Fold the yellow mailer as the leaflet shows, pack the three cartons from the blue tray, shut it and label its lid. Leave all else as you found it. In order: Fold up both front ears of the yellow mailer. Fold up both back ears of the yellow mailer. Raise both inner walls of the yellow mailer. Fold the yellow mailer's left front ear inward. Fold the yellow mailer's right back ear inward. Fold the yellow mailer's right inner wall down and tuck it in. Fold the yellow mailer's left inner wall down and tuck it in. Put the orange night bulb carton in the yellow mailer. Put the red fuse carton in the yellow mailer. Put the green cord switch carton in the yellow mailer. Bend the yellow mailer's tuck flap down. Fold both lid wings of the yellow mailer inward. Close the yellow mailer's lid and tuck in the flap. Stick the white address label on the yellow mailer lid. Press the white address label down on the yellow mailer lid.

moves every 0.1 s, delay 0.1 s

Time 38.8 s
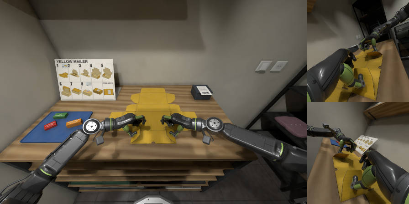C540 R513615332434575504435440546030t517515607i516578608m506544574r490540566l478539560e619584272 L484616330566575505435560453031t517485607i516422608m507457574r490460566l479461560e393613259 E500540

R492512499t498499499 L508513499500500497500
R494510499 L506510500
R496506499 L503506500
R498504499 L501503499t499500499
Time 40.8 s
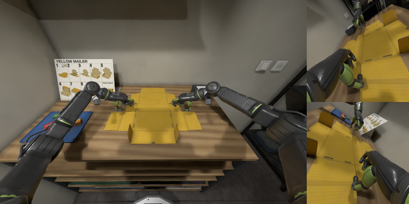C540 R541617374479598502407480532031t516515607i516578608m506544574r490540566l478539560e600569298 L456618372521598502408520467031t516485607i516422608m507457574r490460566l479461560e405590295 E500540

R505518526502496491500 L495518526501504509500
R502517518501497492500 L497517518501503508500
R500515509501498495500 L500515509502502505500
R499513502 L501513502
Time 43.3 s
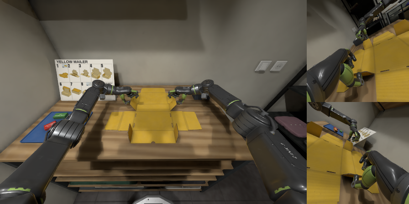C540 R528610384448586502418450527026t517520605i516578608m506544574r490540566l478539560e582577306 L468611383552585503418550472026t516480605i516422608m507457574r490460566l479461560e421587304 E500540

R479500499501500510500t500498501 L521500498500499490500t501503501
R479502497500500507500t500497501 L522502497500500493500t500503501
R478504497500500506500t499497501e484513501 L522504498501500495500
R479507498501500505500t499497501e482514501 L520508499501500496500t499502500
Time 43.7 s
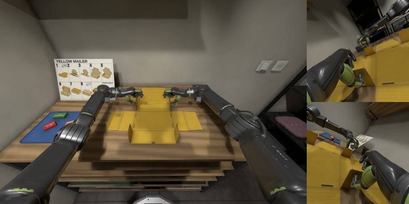C540 R518611383437578502425439527028t517518606i516578608m506544574r490540566l478539560e578582306 L478612382563578503426561472029t517483607i516422608m507457574r490460566l479461560e426591303 E500540

R482511498500500504500e481512501 L517512499500500495500
R486513498500501504500t499498500 L514513499500500495500t499502500
R489515498500501504500 L512514498500500496500
R492512498500500503500 L508512498t499501500
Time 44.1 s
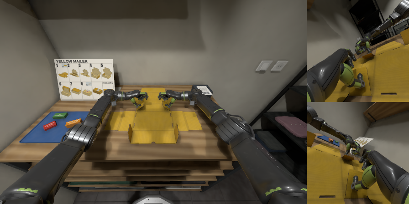C540 R511616383432573503430434527030t516516607i516578608m506544574r490540566l478539560e571587306 L485617382568573503430566472030t517484607i516422608m507457574r490460566l479461560e432593303 E500540

R494509498 L506510498
R496506498 L503506498
R497505498 L502503499
R501497499500500498500 L498495500500500502500
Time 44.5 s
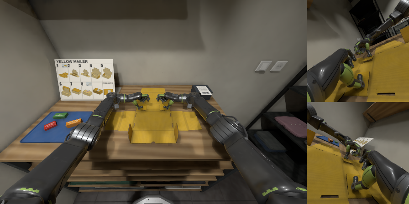C540 R510618384431573503430433527031t515515607i516578608m506544574r490540566l478539560e568586308 L487620383568573504431566472031t515485607i516422608m507457574r490460566l479461560e433592305 E500540

R507487499500500495500 L492486499500500505500
R515481498500500491500 L485480498500500509500e479496497
R521481497501500487500t501500500 L480481496500499513500
R524487497501500485500 L476488497500500515500
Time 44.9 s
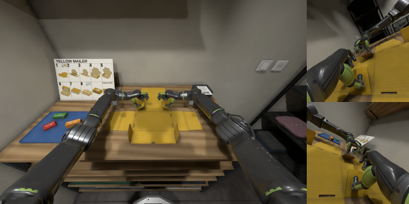C540 R514614383440580502423442527031t516515607i516578608m506544574r490540566l478539560e578582305 L482615382560580503423558472031t516485607i516422608m507457574r490460566l479461560e425591302 E500540

R525493496500500485500 L474494496500500515500
R527492487500499488500e527485493 L473492486500501513500
R530488476500499490500 L470488475500501510500
R535490469500498492500 L466490469500501508500
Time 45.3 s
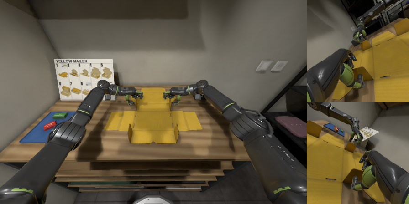C540 R525611381456590503413457526031t516515607i516578608m506544574r490540566l478539560e586577303 L471612380543590503414542472031t516485607i516422608m507457574r490460566l479461560e418589301 E500540

R538495468500498493500t499500500 L462495468500502507500
R539501470500498492500 L461501470500502507500
R540505472500498492500e529493477 L460506472500502508500
R539509474500498493500e525494478 L461509474500502508500
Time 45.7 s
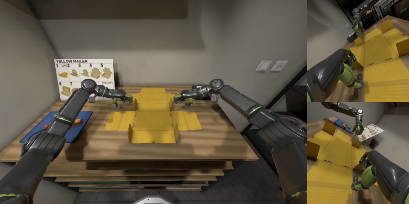C540 R544610367470595503408470524031t516515607i516578608m506544574r490540566l478539560e607574291 L453611365530595503408530474031t516485607i516422608m507457574r490460566l479461560e399592289 E500540

R537511477500498493500 L463511476500502508500
R532517481500498492500 L467516480500502508500
R527520486500498492500 L472520486500502507500
R521522491500498492500 L479522492499502508500
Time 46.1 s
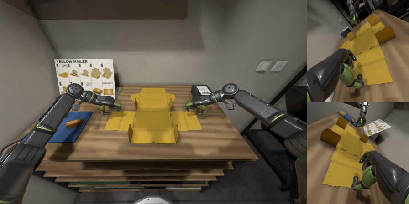C540 R559615359479598503405479522031t516515607i516578608m506544574r490540566l478539560e614573284 L438617357520598503405520476031t516485607i516422608m507457574r490460566l479461560e391592282 E500540

R514521496500499492500 L486522496499501508500
R506517498 L494518498500501505500
R500513499 L500513499
R499509499 L501509499
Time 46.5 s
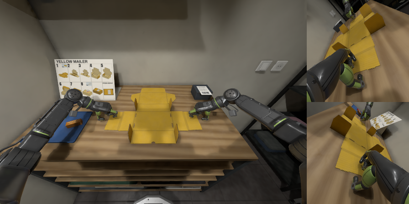C540 R566625356489599502403489520031t516515607i516578608m506544574r490540566l478539560e615575282 L431626355510599502403510478031t516485607i516422608m507457574r490460566l479461560e390593279 E500540

R499506499 L500506499
hold
L501501499
Rt501500500 Lt501500500
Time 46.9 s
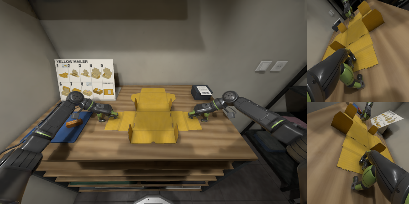C540 R565627357489599503403489520031t515515607i516578608m506544574r490540566l478539560e614576283 L431629355510599502403510479031t515485607i516422608m507457574r490460566l479461560e390594280 E500540

hold
L502501500
R494502499 L507500500
R488501499 L513499501
R485501499e497499505 L514498501
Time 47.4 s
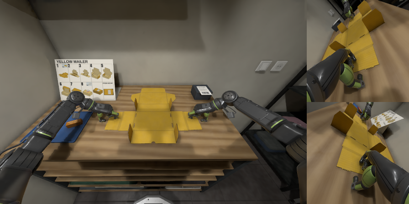C540 R565627357490599503403489520030t516515607i516578608m506544574r490540566l478539560e614576283 L433629355510600502403510479031t516485607i516422608m507457574r490460566l479461560e391594280 E500540

R487499499 L512497500500500499500e501499503
R490492499500500504500t500501500 L509490499500500495500t500499500
R491484499500500509500 L508482499500500491500
R490477499500500511500t501505498 L509477499501500489500t501495498
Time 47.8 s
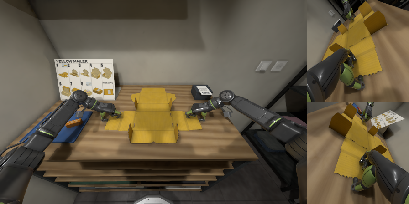C540 R561626357489599502403488520034t515512609i516578608m506544574r490540566l478539560e614575283 L437627355512599502403512478034t515488609i516422608m507457574r490460566l479461560e391594281 E500540

R488475498500500512500t502506497 L512476499501500488500t501494497
R484477498500500514500t502507497 L515478498500501487500t501492496
R480480499500499515500t503508496 L518481499500501485500t502492496
R477484499499499515500t503508497 L521485499500500484500t502492497
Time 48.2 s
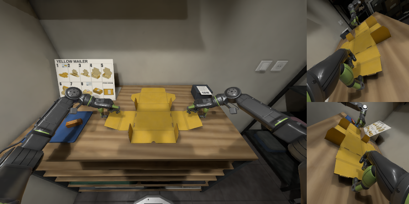C540 R558614357470595503407470520033t514513608i516578608m506544574r490540566l478539560e615576283 L440615356530595503407530479032t515486607i516422608m507457574r490460566l479461560e391594282 E500540

R478489499499500514500 L520490500499500486500
R491493499499500507500 L506493500499501494500t502499499
R503491500499500499500e502493500 L490493500499500502500t502502500
R493480499500501495500t501497501e502485503 L481503499500500505500t500504501
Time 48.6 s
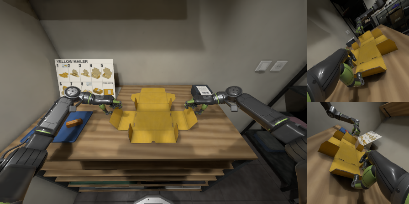C540 R553608357458591502411458520025t517521605i516578608m506544574r490540566l478539560e614577282 L445610356542591502412542479025t516479605i516422608m507457574r490460566l479461560e393595282 E500540

R474474497500501493500t499496502e498484507 L478518497500500506500t499504502
R458483495500502493500e493489512 L479529498500500507500t499504501
R451495495500502493500t499498501e489494514 L482531499500500508500
R449504495499502493500e485496517 L489529500500500508500
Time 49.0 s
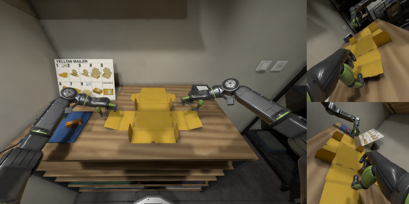C540 R541601356468595502408468522029t516517607i516578608m506544574r490540566l478539560e612570287 L435619355532595502408532479030t516484607i516422608m507457574r490460566l479461560e391594280 E500540

R449508495499502494500t500499500e482496519 L496523500501500507500
R450510494500502494500e479495521 L500513499
R452512493500502493500 L501503498500500502500
R456515494500502493500
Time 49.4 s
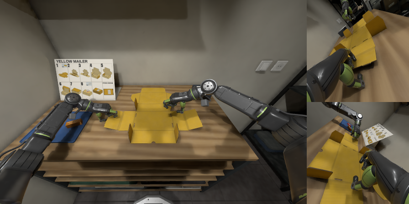C540 R521605354477597502406477525030t516516607i516578608m506544574r490540566l478539560e606569293 L433628355525597502405525479030t516484607i516422608m507457574r490460566l479461560e391595279 E500540

R462520495500502493500
R473526496500502493500
R485530498500502493500
R494529499500501494500e488505506
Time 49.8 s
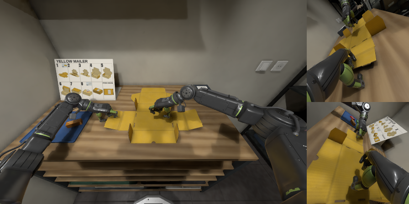C540 R505614352488599501405488528030t516515607i516578608m506544574r490540566l478539560e595569301 L433628355524597502405524479030t516484607i516422608m507457574r490460566l479461560e391595279 E500540

R499525499500501494500e490503505
R501519499e495503502
R501514498e498506500
R502507499
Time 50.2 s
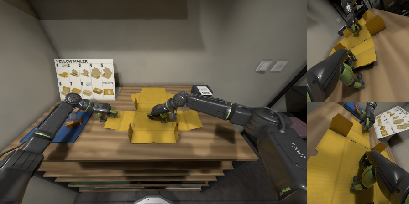C540 R504627352496600501405496530030t516516607i516578608m506544574r490540566l478539560e591571303 L433628355524597502405524479030t516484607i516422608m507457574r490460566l479461560e391595279 E500540

hold
hold
hold
Rt499499500
R501504499500500500500
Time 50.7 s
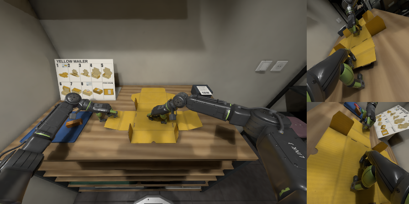C540 R504627352496600501405496530030t516516607i516578608m506544574r490540566l478539560e590571304 L433628355524597502405524479030t516484607i516422608m507457574r490460566l479461560e391595279 E500540

L501499500
hold
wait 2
L500499500
L502499501
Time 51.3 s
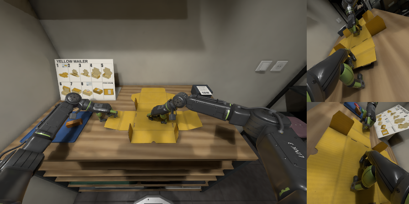C540 R504627353497600502405497530030t516516607i516578608m506544574r490540566l478539560e590571304 L433628356524597502405524479030t516484607i516422608m507457574r490460566l479461560e392595280 E500540

Rt499499501 L513499500
L524498500
L521490500
L512479499
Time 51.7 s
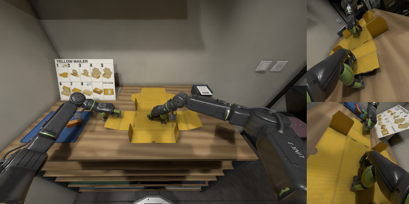C540 R504627353497600502405497530030t516516607i516578608m506544574r490540566l478539560e590571304 L439627356524597502405524479030t516484607i516422608m507457574r490460566l479461560e393596281 E500540

L510469499500500499500
Rt498499500 L513464499500500497500
L520461500500500495500
L526461500500500492500
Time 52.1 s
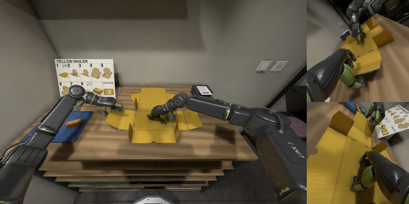C540 R504627353497600502405497530030t516516607i516578608m506544574r490540566l478539560e590571304 L445613356527596502406527479030t516484607i516422608m507457574r490460566l479461560e393594283 E500540

L532464499500500489500t499500500e507497508
R502504499 L535468499500500487500
L539474500500500486500
L542479500500500486500
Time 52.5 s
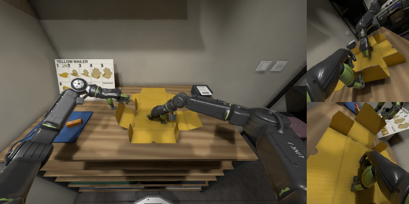C540 R504627352497600502405497530030t516515607i516578608m506544574r490540566l478539560e590571304 L459599356543590502412542479031t516485607i516422608m507457574r490460566l479461560e396593287 E500540

L544486500500500485500
L544492500500500485500
L544499499501500486500
L541506499501499488500
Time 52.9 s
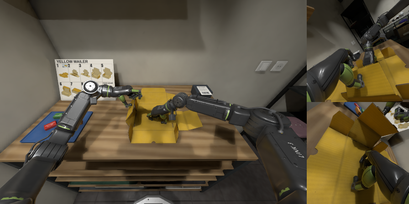C540 R503627352497600502405497530030t516516607i516578608m506544574r490540566l478539560e590571304 L481593356564577502425562479030t515484607i516422608m507457574r490460566l479461560e408601290 E500540

L535510500500499489500t501500500
L528510500500500491500
L517507499500500495500
R502500499 L507501499
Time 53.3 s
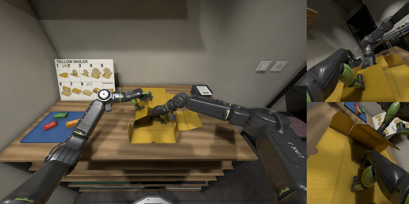C540 R503627352497600502405496530030t516516607i516578608m506544574r490540566l478539560e590571304 L493596356572569502433571479030t516484607i516422608m507457574r490460566l479461560e415607289 E500540

R506482499500499502500t499499501 L502486500
R512462500500499503500 L503472499500500501500t500501500e495486510
R526459501501499504500t501500500 L505465498501500508500
R541469502501498504500 L507470497500500517500
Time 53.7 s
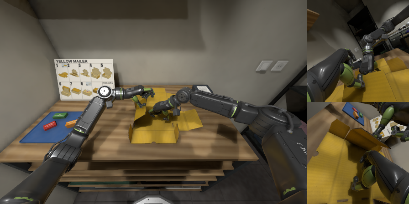C540 R507617352494600502405494529031t515515608i516578608m506544574r490540566l478539560e593568302 L495589356571570502432570479031t516485607i516422608m507457574r490460566l479461560e415605290 E500540

R551482504500498504500 L508498498499498522500
R555491505499498503500e526501479 L506527498499497523500
R555496505500498503500e523500480 L501542494498496522500t500499500
R554497505500498503500 L497544491498496523500
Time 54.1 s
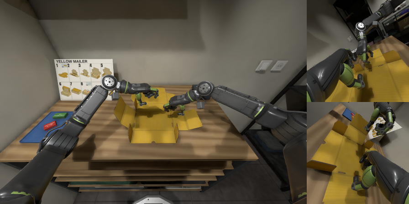C540 R529610355489599502404489526031t516515607i516578608m506544574r490540566l478539560e605567293 L496593355545589503414544476031t516485607i516422608m507457574r490460566l479461560e412593297 E500540

R553500504500498503500 L496545490499496523500
R551503504500498503500 L497544493499497522500
R547507503500499503500 L498542496499497518500
R541512502500499503500 L499536498499498513500
